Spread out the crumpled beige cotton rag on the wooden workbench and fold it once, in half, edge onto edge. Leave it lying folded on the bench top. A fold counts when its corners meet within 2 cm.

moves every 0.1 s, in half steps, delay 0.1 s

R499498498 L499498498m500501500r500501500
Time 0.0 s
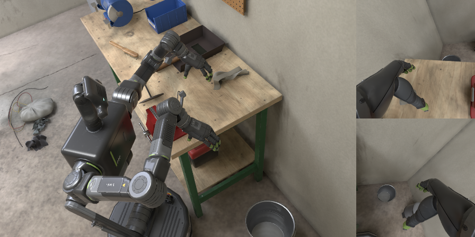C549 R484764437500600500596500471096t515488623i521606624m504606625r487607622l472604602e440727368 L482763528500600500404500529096t515512623i521394624m504394625r487393622l472396602e424770576

L503502503500502500500t500494501i500506501m500506500r500506500l500504502
L511508513500506500500t500489501i500511501m500512500r500512500l500509504
L524520527500510500500t500488501i500512501m500512500r500512500
L538532543500516500500t500487500i500512500m500512500r500512500
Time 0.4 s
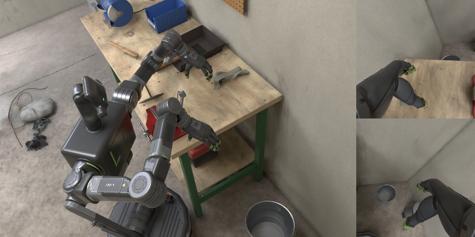C549 R484764437500600500596500471096t515488623i521606624m504606625r487607622l472604602e440727368 L484764530500600500405500532085t515504624i521404626m504403625r488402622l472402605e424771576

L549542557500520500500t500496500i500502500m500501500r500506500l501505503
L557546565501522498500t500486500i500507500m500504500r500505500l501507503
L559548567501524498500t500497500i500503500m500504500
L561550568501524498500t500492500m500503500r500502500l500503501
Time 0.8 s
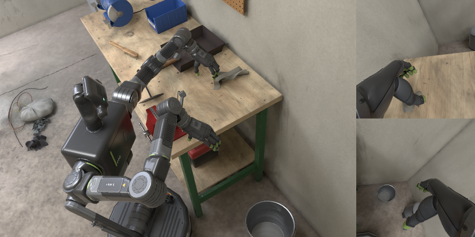C549 R484764437500600500596500471096t515488623i521606624m504606625r487607622l472604602e440727368 L494773542500600500410500544065t515491625i521412626m504410625r488411622l473409609e422777575

L559548567501526498500t501483498i500509499m500507499
L561548568501526498500t500503500i500500499m500501500
L561548568501526498500i500498500
L559550565501524498500
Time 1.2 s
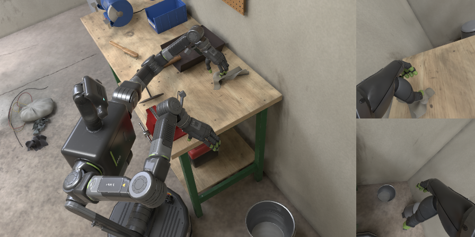C549 R484764437500600500596500471096t515488623i521606624m504606625r487607622l472604602e440727367 L506783556500600499420500560054t515485624i521417625m504415625r488413622l473411609e423776575

L552544560501522498500e519428507
L544536551501518498500e517408507
L534530544502516499500e518382501
L529530537502512499500e530384489
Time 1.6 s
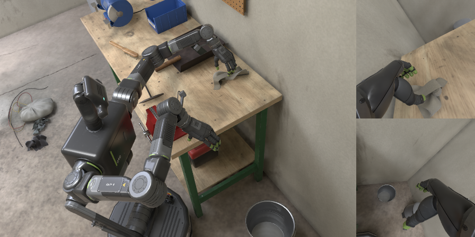C549 R485764437500600500596500471096t515488623i521606624m504606625r487607622l472604602e440727367 L516792567500600499429501571064t515493625i521414625m504413625r488413622l473411609e427762576

L525530531501510498500
L520536518501506498500
L510538509501504498500
L504538501
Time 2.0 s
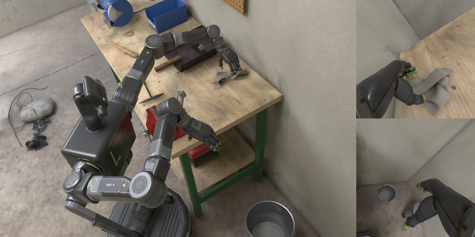C549 R484764437500600500596500471096t515488623i521606624m504606625r487607622l472604602e440727367 L521799573500600499434500575064t515493625i521414625m504413625r488413622l473411609e433745573

L498534499
R496498499 L497524497
hold
hold
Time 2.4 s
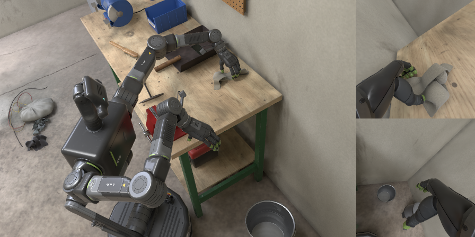C549 R484764437500600500596500471096t515488623i521606624m504606625r487607622l472604602e440727367 L522805574500600500434500575065t515494624i521414625m504413625r488413622l473411609e435745572

hold
Lt501499500
hold
Lt501498500
hold
Lt501497500i500501500m500502500r500502500l500502500
L497502497t501495500i500505500m500505500r500505500l500506500
L497506497t501495500
L497510497t500495500i500505500m500505500r500505500l500505500
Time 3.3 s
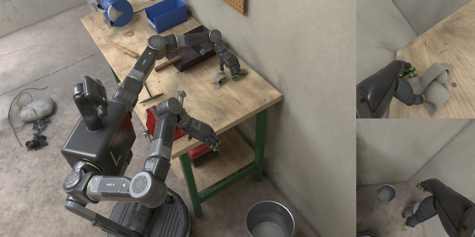C549 R484764437500600500596500471096t515488623i521606624m504606625r487607622l472604602e440727367 L522806573500600500434500575059t514491624i521417625m504417625r488416622l473416609e435745573

L496510499t501495500i500505500m500505500r500505500l500505500
L498508499t501495500i500505500m500505500r500505500l500505500
L498504499t501496500i500505500m500505500r500505500l500505500
Lt500496500i500505500m500505500r500505500l500505500
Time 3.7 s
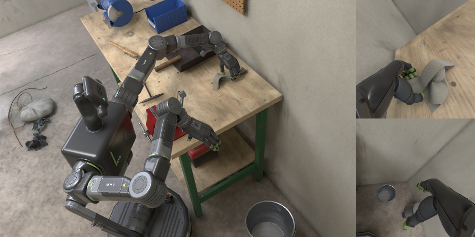C549 R484764437500600500596500471096t515488623i521606624m504606625r487607622l472604602e440727367 L522809574500600499434500575049t515486624i521423625m504422625r488422622l473422609e436746572

Lt500496500i500505500m500505500r500505500l500505500
Lt500495500i500505500m500505500r500505500l500505500
Lt500495500i500505500m500505500r500505500l500505500
Lt500495500i500505500m500505500r500505500l500505500
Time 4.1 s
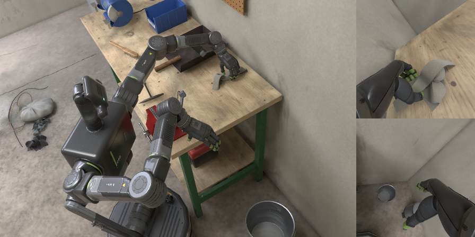C549 R484764437500600500596500471096t515488623i521606624m504606625r487607622l472604602e440727367 L521809574500600500434500575040t515484624i521429625m504428625r488428622l472428609e436746572

Lt500495500i500505500m500505500r500505500l500505500
Lt500494500i500506500m500505500r500505500l500505500
Lt500494500i500506500m500505500r500505500l500505500
Lt500494500i500506500m500505500r500505500l500505500
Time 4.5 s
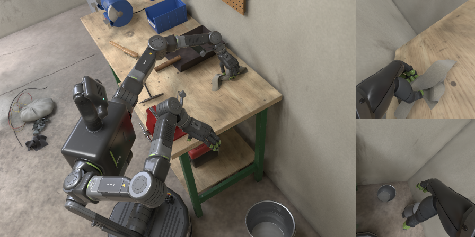C549 R484764437500600500596500471096t515488623i521606624m504606625r487607622l472604602e440727367 L521809574500600500434500575030t515480625i521435626m504434625r488434622l472434609e436746572

Lt500493500i500506500m500505500r500505500l500505500
Lt500493500i500507500m500505500r500505500l500505500
Lt501492500i500507500m500505500r500505500l500505500
Lt501491499i500508499m500506499r500506500l500505500
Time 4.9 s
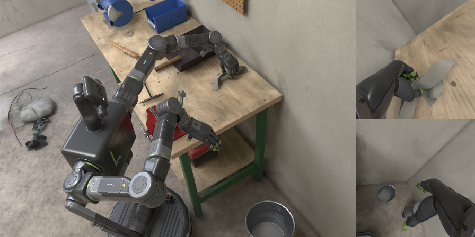C549 R484764437500600500596500471096t515488623i521606624m504606625r487607622l472604602e440727367 L522808574500600500434500575019t514475625i521442626m504441626r488440622l472441609e436746572

Lt501491499i500508499m500506500r500506500l500505500
Lt500495499i500508499m500505500r500506500l500505500
Li500508498m500505500r500506500l500505500
Li500503499m500506499r500506499l501505500
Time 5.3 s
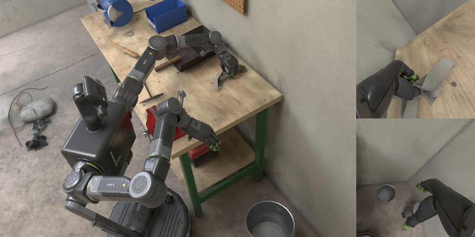C549 R484764437500600500596500471096t515488623i521606624m504606625r487607622l472604602e440727367 L522808573500600499434501575009t515472625i521449626m504446626r488447622l472447609e436746572

Lm500506500r500505499
Lt501491498i499504498m500501499
L496500499t502479494i499510496m500504497
Lt503468489i498515493m501507495
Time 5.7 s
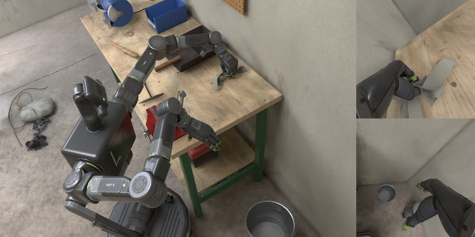C549 R484764437500600500596500471096t515488623i521606624m504606625r487607622l472604602e440727367 L522808573500600499434501575005t515472625i521452625m504450626r487452622l473451609e436746572

Lt504466487i498515493m501508496
Lt504466486
hold
Lt504467486i498516492m500509496
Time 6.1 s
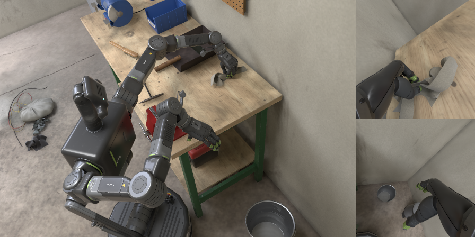C549 R484764437500600500596500471096t515488623i521606624m504606625r487607622l472604602e440727368 L522808574500600499434501575002t514469625i521453625m505450625r487452622l473451609e436746572

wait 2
Lt504467486
R498496499 L496498499
R496484499e495480505 L494486498e498494501
R496468499e488458505 L494470498501500498500e496478501
R496450499501500498500e484442506 L497450497e496466501
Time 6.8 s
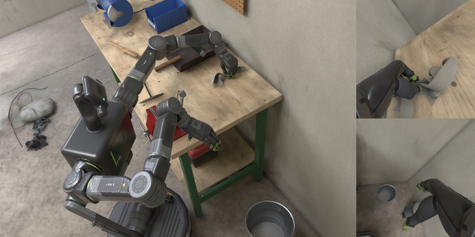C549 R484763437500600500596500471096t515488623i521606624m504606625r487607622l472604602e440726368 L522808574500600500434500575001t515468625i521452625m505451625r487452622l473451609e436746572

R497444497e483438508 L497440497e499456498
R497452497e488446507 L495448497e503456497
R499458498e490452508 L497456497e503456497
R499464498e494456507 L499462498e505458495
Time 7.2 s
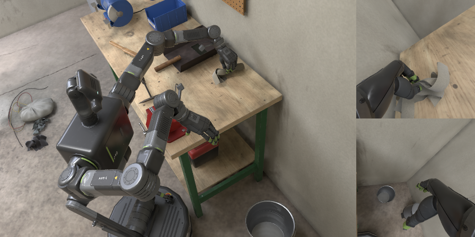C549 R484753437500600500596500471096t515488623i521606624m504606625r487607622l472604602e436714368 L521798574501600500434501575001t515468625i521452625m505451625r487452622l473451609e435738573

R499458498e492450506 L498456499e505454495
R499456498e492448506 L497454497e505452495
R499454498e492450506 L497452497e503454497
R499458496e494454507 L497458497500500500500e505460497
